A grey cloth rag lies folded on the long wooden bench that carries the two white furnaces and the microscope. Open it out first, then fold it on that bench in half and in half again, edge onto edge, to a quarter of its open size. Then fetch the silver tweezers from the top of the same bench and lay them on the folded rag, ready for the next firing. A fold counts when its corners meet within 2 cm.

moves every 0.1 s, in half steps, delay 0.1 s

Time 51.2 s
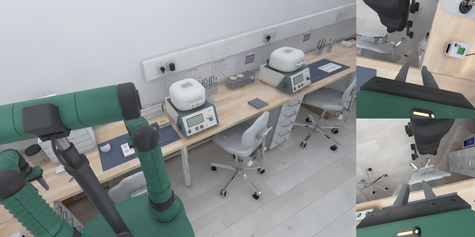C539 R427714440499600500410500457040e457617376 L301714391500600500409500458039e351620340

B535519500
B524513500
B510505500
hold
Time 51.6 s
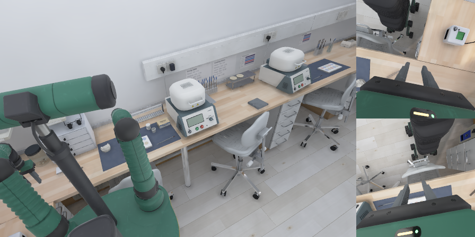C539 R409715452501600499410501457040e443617386 L283716403502600499409501458039e337620350

hold
hold
hold
hold
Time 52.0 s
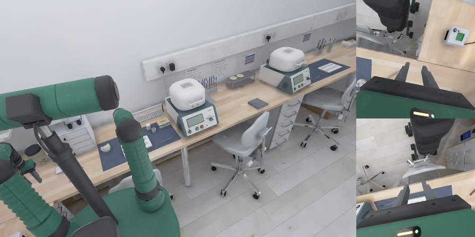C539 R412715451500600500409500457040e443616386 L287714402500600500409500458039e338620350

hold
hold
hold
hold
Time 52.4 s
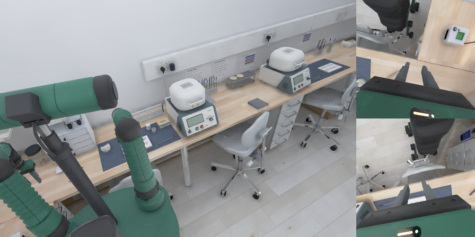C539 R411715451500600500410500457040e443617386 L285715402501600500409501458039e337620350

L503500505500502500503
L506516526500514500500
L511532549500528500500
L511540560500536500500
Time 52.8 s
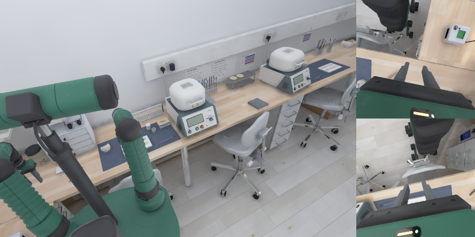C539 R411715451500600500410500457040e443617386 L286717405501600500408501462042e336621352

L512542563502536501503
L513542561502536501500
L514540560502536501500
L513540561502536501500
